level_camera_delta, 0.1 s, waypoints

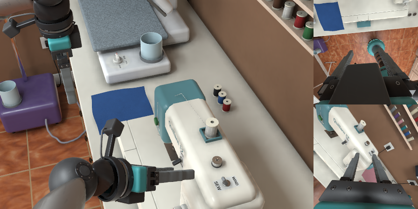R 36 588 424, 70 55 46, 71 -51 -48, 40. L -193 539 623, 0 100 0, 29 0 -96, 80. Camera 935, 0 69 72, 100 1 0

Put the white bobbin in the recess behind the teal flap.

R516518518549524506500 L500499500
